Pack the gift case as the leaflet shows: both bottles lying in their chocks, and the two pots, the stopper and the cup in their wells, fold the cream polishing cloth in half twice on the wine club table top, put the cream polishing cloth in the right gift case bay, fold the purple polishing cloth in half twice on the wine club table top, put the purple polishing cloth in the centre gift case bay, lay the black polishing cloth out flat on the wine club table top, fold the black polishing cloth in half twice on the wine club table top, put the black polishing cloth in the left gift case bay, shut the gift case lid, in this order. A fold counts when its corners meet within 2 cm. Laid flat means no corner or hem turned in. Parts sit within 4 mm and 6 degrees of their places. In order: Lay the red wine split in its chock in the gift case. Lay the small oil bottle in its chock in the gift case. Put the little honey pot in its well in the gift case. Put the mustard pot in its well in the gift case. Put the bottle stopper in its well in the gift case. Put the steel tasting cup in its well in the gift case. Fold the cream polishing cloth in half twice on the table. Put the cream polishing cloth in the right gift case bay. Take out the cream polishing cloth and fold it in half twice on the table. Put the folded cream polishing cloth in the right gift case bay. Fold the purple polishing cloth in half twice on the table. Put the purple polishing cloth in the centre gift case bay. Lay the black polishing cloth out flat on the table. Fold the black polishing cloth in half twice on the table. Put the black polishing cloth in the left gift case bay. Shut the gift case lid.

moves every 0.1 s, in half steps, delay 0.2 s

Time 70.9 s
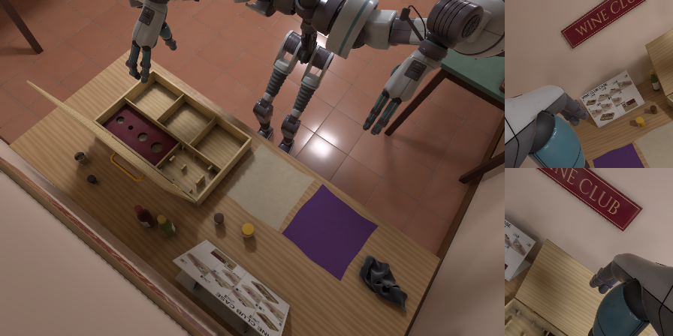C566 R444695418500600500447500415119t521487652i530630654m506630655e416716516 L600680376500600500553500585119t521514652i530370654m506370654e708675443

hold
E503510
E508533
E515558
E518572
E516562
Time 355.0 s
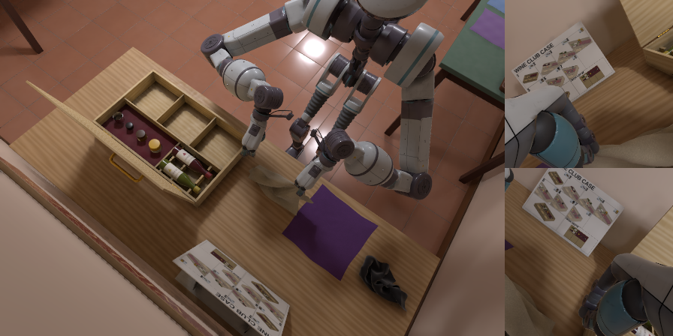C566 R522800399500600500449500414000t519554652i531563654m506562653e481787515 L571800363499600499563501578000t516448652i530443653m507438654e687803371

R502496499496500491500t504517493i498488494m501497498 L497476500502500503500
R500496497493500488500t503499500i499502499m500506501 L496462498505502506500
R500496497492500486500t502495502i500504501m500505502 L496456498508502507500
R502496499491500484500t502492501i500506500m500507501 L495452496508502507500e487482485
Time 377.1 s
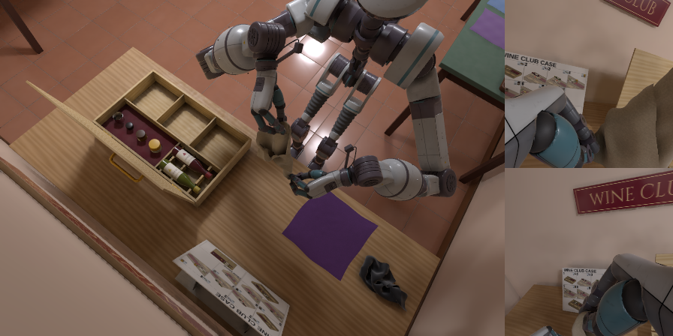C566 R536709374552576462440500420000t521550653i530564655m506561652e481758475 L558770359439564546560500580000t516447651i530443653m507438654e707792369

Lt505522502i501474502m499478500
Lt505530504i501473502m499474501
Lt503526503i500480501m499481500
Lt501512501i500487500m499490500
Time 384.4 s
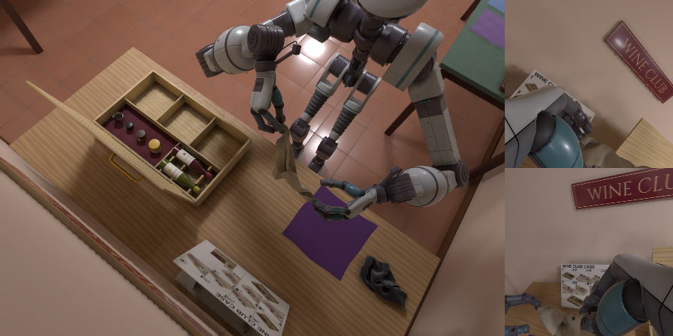C566 R536715379552576461440500420000t521550653i530564655m506561652e479762481 L574745336411524540541501591053t521478653i529405654m506406654e724794378

R499510508 L500442483501494504500
R502510509 L498444484501494504500i500499500
R503510508 L498444484501494504500i500499500
R502510506 L498444484501494502500t500501500i500498500m500499500
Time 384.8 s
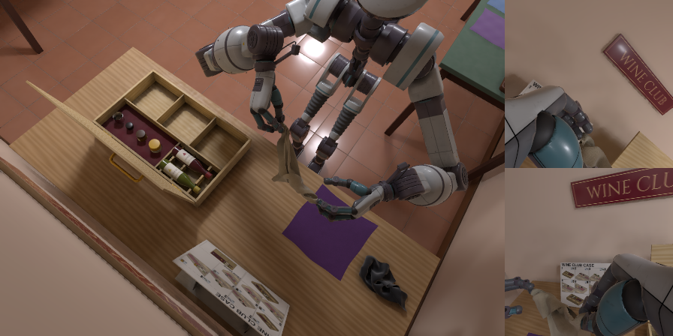C566 R536717380552576461440500420000t521550653i530564655m506561652e479764483 L574733333409522536537500593056t521480653i530405654m506404654e720791373

R500510507 L497444482501494502500
R500510507 L497444482502492503500t500502500m500498500
R500510507 L497444482502492503500
R500510507 L499446486500494503500
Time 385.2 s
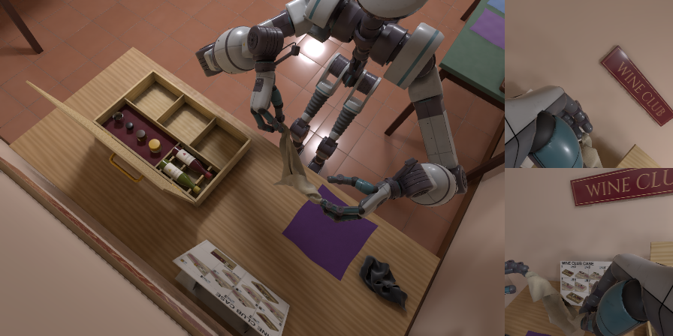C566 R536719382552576462440500420000t521550653i530564655m506561652e479766485 L573721329408520532533500594058t521481653i530403654m506403654e715787369

R500508507 L501456487500496503500
R501506504 L501472492501496502500
L501486494
hold
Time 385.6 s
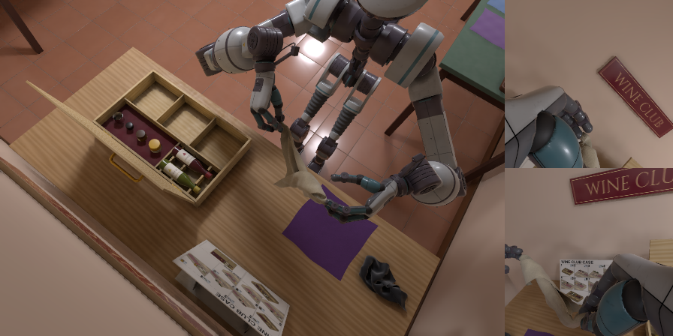C566 R537721383552576461440500420000t521550653i530564655m506561652e479767487 L573711326406518529529500596060t521482653i530403654m506402654e711783364

hold
hold
hold
L502500496
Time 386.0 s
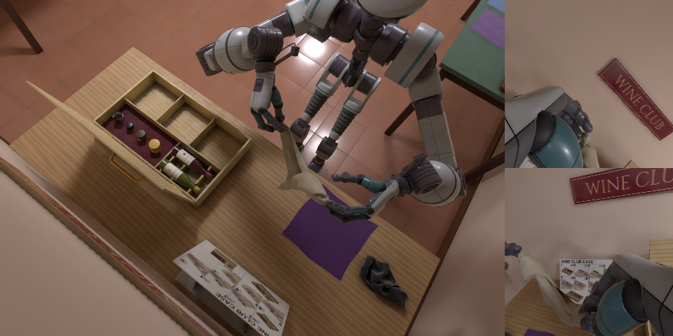C566 R537722383552576462440500420000t521550653i530564655m506561652e479767487 L573710325406518528529499596060t521482653i530403654m506402654e710782364

L504500492
L506500491
L506500491
L505498489
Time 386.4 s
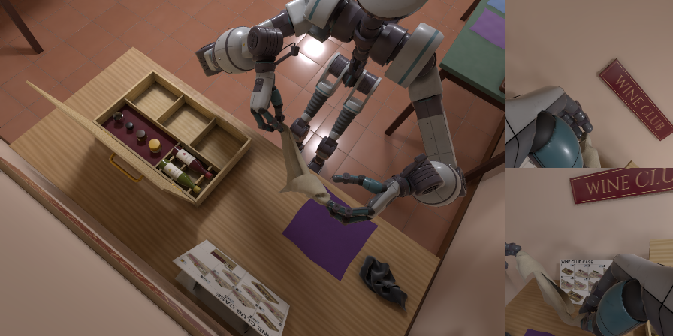C566 R537721383552576462440500420000t521550653i530564655m506561652e479767487 L574710325406518528529499596060t521482653i530403654m506402654e710782364

L505498489
L505498489
L505500489m500500501
L505498489
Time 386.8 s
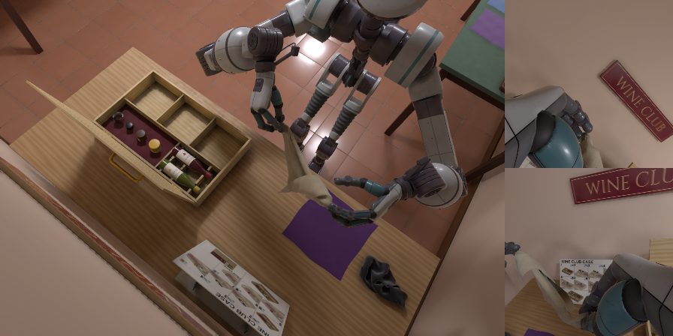C566 R537721383552576462440500420000t521550653i530564655m506561652e479767487 L575710322406518528529499596060t521482653i530403654m506402654e711781364

L505498489
L505498489
L507500490
L507498490
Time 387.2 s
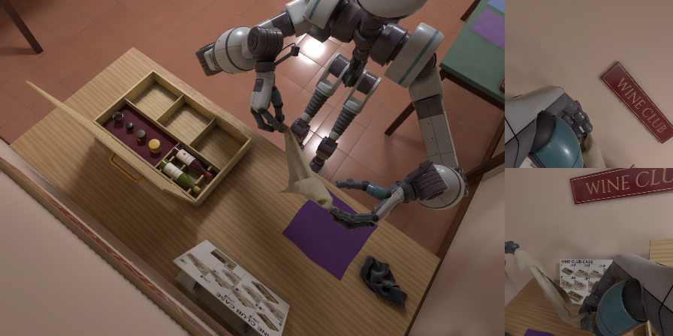C566 R537721383552576462440500420000t521550653i530564655m506561652e479767487 L576709320406518528529499596059t521482653i530403654m506402655e711781363

L506498488
L506498488498500501500
L506498488m500499500
L506498488
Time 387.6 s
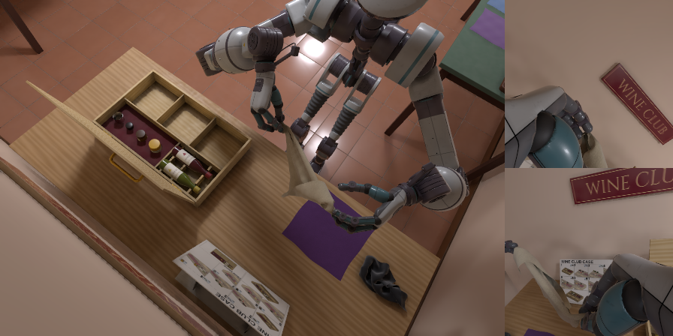C566 R537721383552576462440500420000t521550653i530564655m506561652e479767487 L577709318406518528529499596059t521482653i530403654m506403655e711780363

L506496488
L506496488m500498499
L506498488
L506498488m500497500
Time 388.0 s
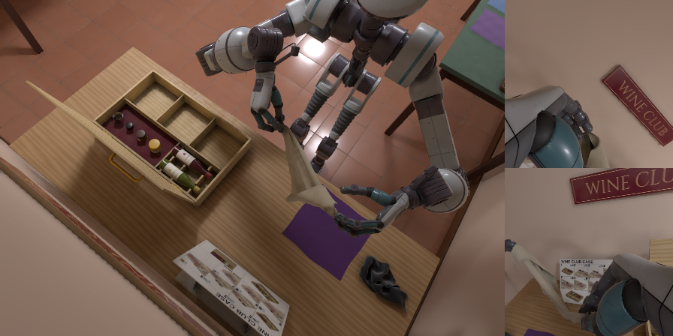C566 R537722383552576462440500420000t521550653i530564655m506561652e479767487 L578709316406517528529500596059t521482653i530403654m506403655e712780363

L506498488
L505496489
L505498489
L506498488m500497501
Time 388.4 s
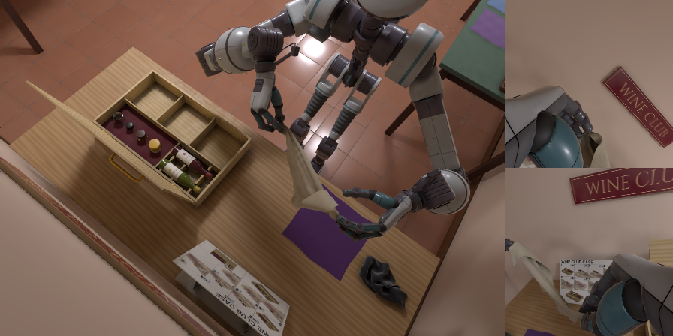C566 R537722383552576462440500420000t521550653i530564655m506561652e479767487 L579708314406517529529500596059t521482653i530403654m506403654e712780363

L507498490m500496501
L509498488
L509498488
R498500501 L508498487
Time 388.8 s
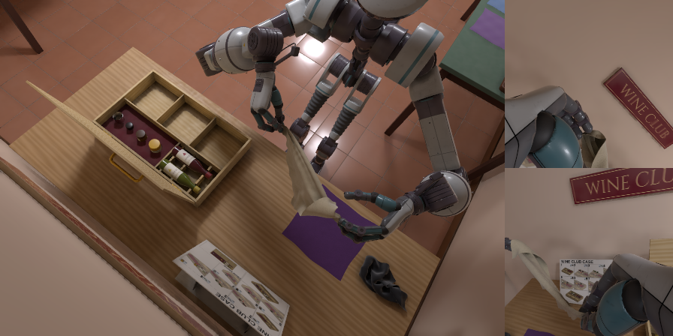C566 R537722383552576462440500420000t521550653i530564655m506561652e479767487 L580708312406517529529500596059t521482653i530403654m506403654e712779363

L508498487m500495500
L508498487
L508498487
L508498487m500494501
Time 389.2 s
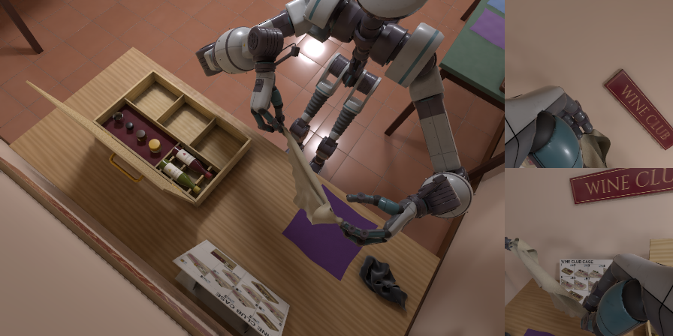C566 R537722383552576462440501420000t521550653i530564655m506561652e479767487 L581707310406517529529500596059t521482653i530403654m506404654e712779363

L509500486m500493501
R500500500 L498502504
L496502508m500492501
Lm500492501
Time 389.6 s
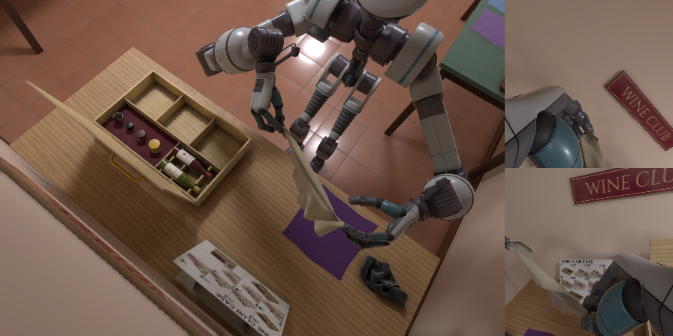C566 R537722383552576462440501420000t521551653i530565655m506561652e479767487 L582707308406517529529500596059t521482653i530402654m506404654e712778363

hold
L502500496500500500500
Lm500493500
hold
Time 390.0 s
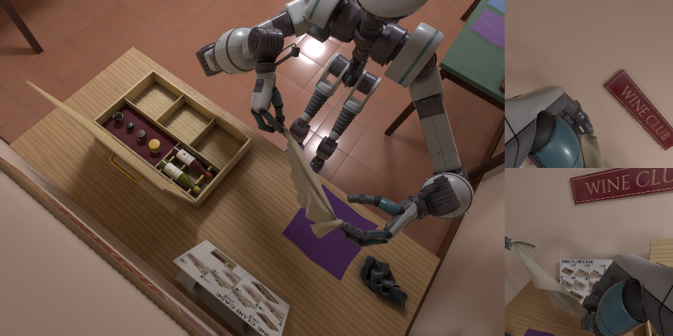C566 R537722383552576462440501420000t521551653i530564655m506561652e479767486 L581707309406517529529500596060t521482653i530402654m506402655e712779363

hold
Li501500501
Lm499494501
hold
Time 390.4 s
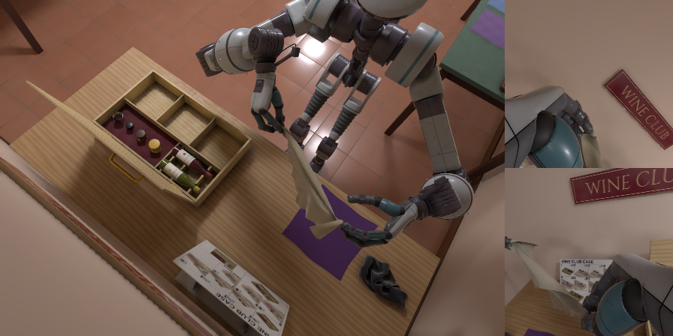C566 R537722383552576462440501420000t521551653i530564655m506561652e479767486 L582707309406517530530500595060t521482653i530402654m506402654e712778363

hold
hold
Li499500499
hold
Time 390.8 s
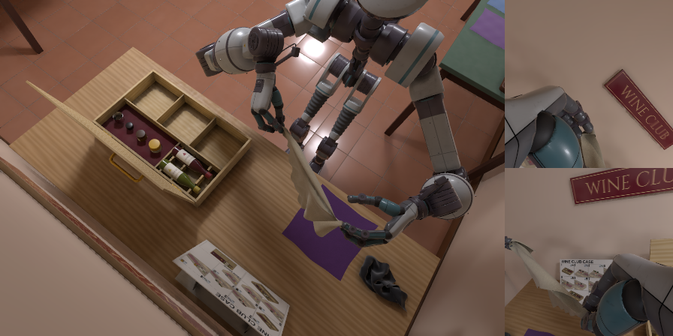C566 R537722383552576462440501420000t521551653i530564655m506561652e479767486 L582707309406517530530500595060t521482653i531402655m505401655e712778363

hold
hold
hold
Lm500495500
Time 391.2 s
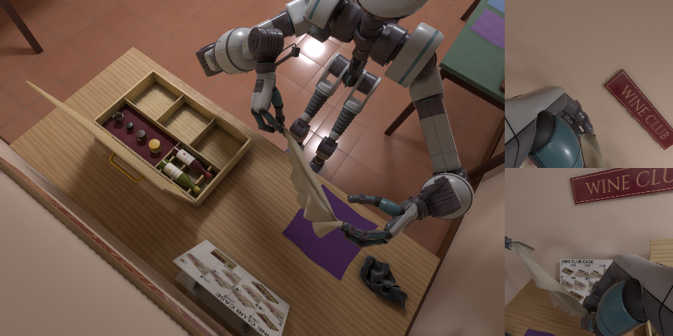C566 R537722383552576462440501420000t521551653i530564655m506561652e479767486 L582707309406517530530500595060t521482653i530402654m505401655e712778363

hold
hold
hold
Lm501495501
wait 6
Lm499496500
Li500500501
hold
hold
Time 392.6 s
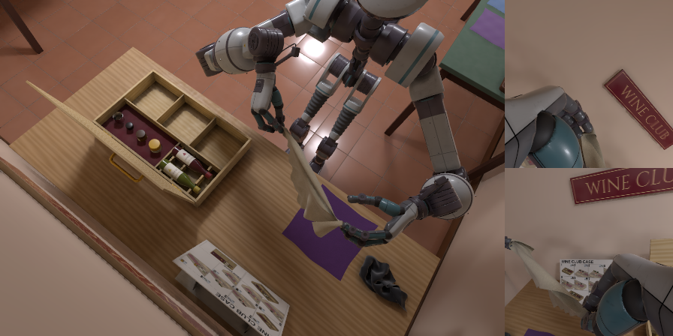C566 R537722383552576462440501420000t521551653i530564655m506561652e479767486 L582707309406517530530500595060t521482653i530402654m506402655e712778363

hold
Li500500499
hold
hold
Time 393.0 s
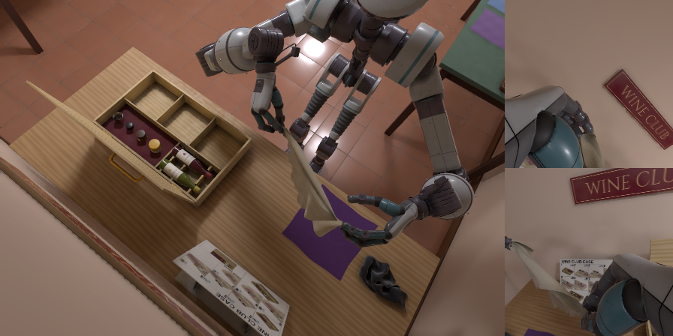C566 R537722383552576462440501420000t521551653i530564655m506561652e479767486 L582707309406517530530500595060t521482653i530402655m506402654e712778363

Lm500495501
hold
Lm500494501
hold
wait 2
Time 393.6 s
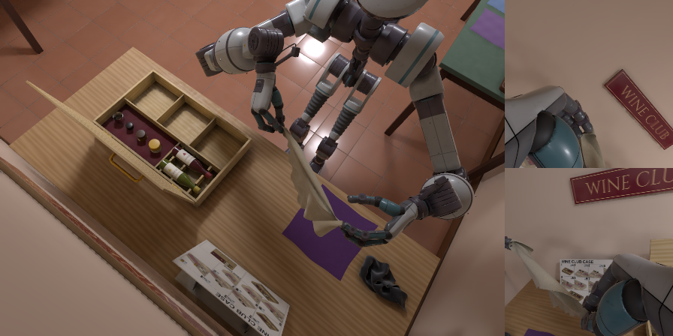C566 R537722383552576462440501420000t521551653i530564655m506561652e479767486 L582707309406517530530500595060t521482653i530402654m506402654e712778363

hold
hold
Lm500494500
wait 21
L500500500500500500500m501494501
hold
hold
hold
Lm499495500
Lt500504500i500496500m499491500
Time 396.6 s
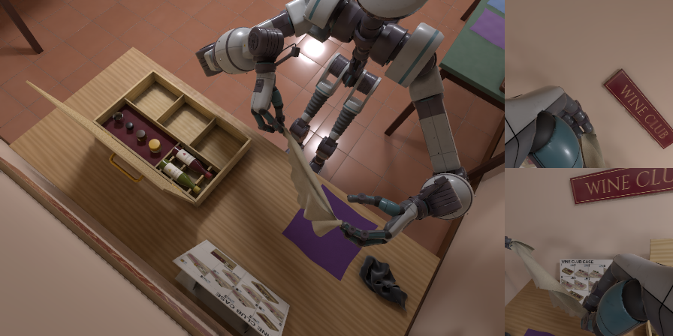C566 R537722383552576462440501420000t521551653i530564655m506561652e479767486 L581707309406517530531500595060t521482653i530402654m507401655e712779363

Lt500507500i500492500m499487499
Lt500510500i500490500m500482499
Lt501511500i500489500m500479499
Lt501509500i500492500m500478499
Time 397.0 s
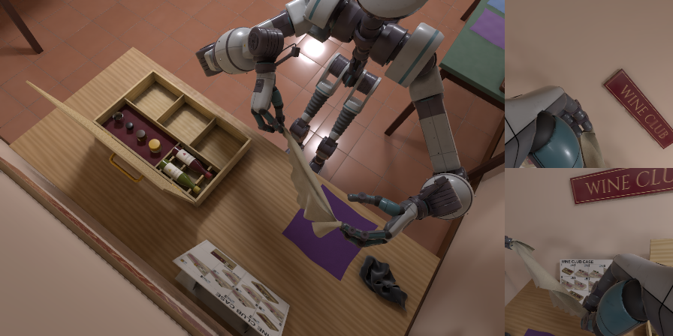C566 R537722383552576462440501420000t521551653i530564655m506561652e479767486 L581707309406517530531500595069t521486653i530397654m506397654e712779363

Lm500480499
Lt500503500
hold
hold
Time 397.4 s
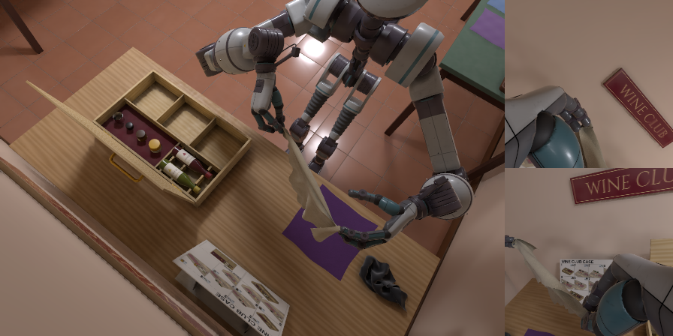C566 R537722383552576462440501420000t521551653i530565656m506561652e479767486 L581707310406517531531499595090t522496653i530387654m506386654e712779363

hold
hold
Lm499488499
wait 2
Lm500494499
Lm500509501
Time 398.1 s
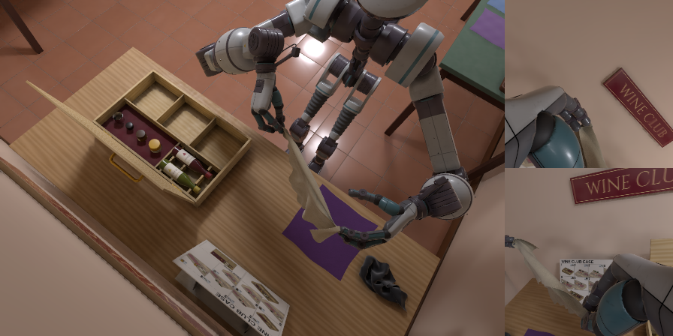C566 R537722383552577462440501420000t521551653i530564655m506561652e479767486 L581707310406517531532499595092t521498653i530389654m506383654e712779362

Lm501512501
hold
hold
Lm500502500
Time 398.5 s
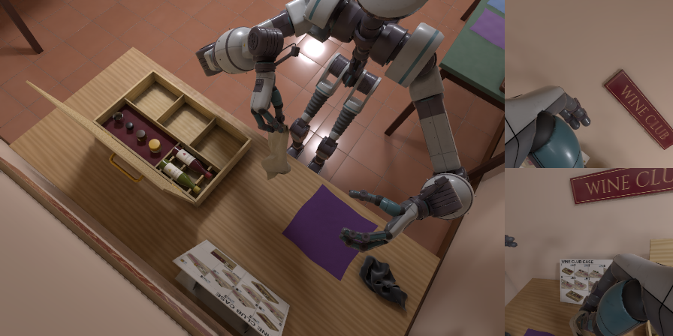C566 R537722383552576462440500420000t521551653i530564655m506561652e479767487 L582707309406517530530500595093t521498653i530387654m505382654e712778363

hold
hold
hold
hold
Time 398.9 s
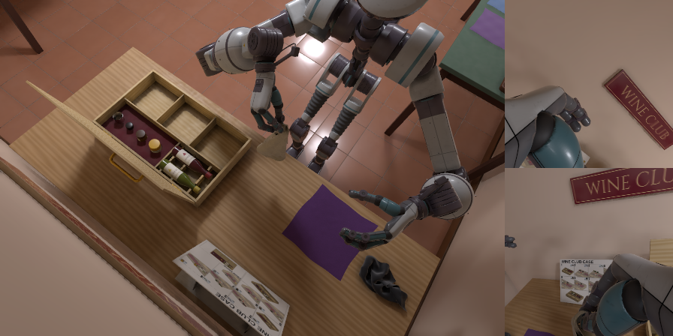C566 R537722383552576462440500420000t521551653i530564655m506561652e479767487 L582707309406517530530500595091t521498653i530387654m506387654e712778363

hold
hold
hold
hold
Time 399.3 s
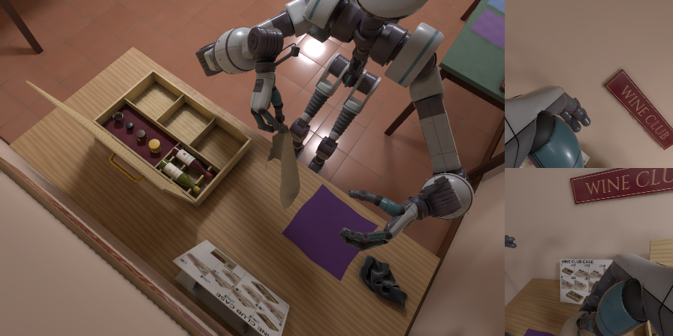C566 R537722383552576462440500420000t521551653i530564655m506561652e479767487 L582707309406517530530500595090t521498653i530387654m506387654e712778363

hold
hold
hold
hold
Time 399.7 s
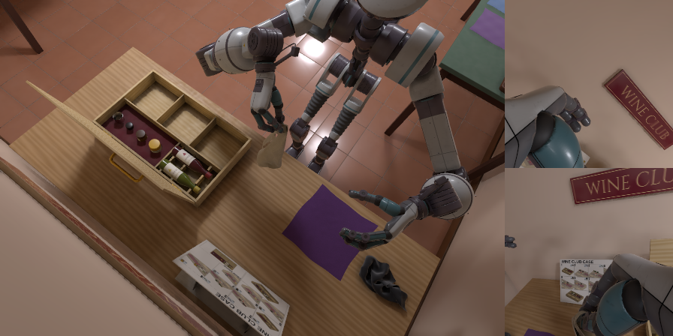C566 R537722383552576462440500420000t521551653i530564655m506561652e479767487 L582707309406517530530500595090t521498653i530387654m506387654e712778363

hold
hold
hold
hold
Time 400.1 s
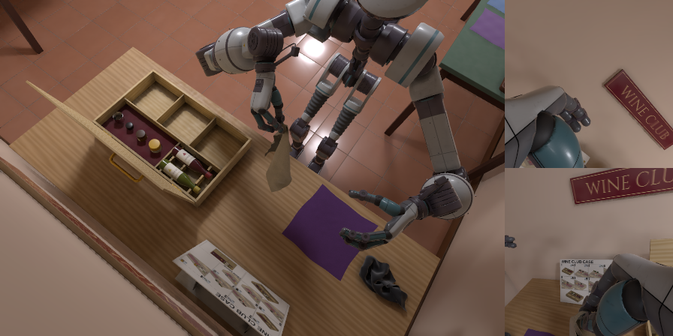C566 R537722383552576462440500420000t521551653i530564655m506561652e479767487 L582707309406517530530500595090t521498653i530387654m506387654e712778363

hold
hold
hold
hold
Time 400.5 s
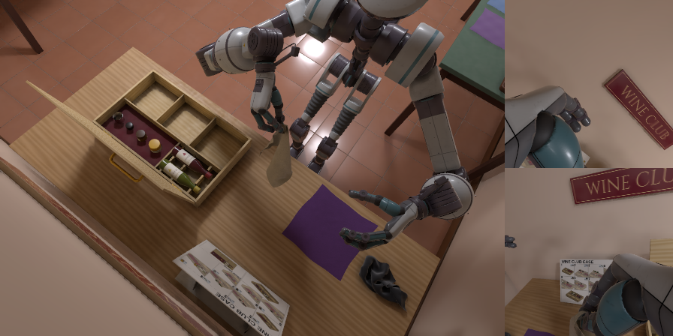C566 R537722383552576462440500420000t521551653i530564655m506561652e479767487 L582707309406517530530500595090t521498653i530387654m506387654e712778363

hold
hold
hold
hold
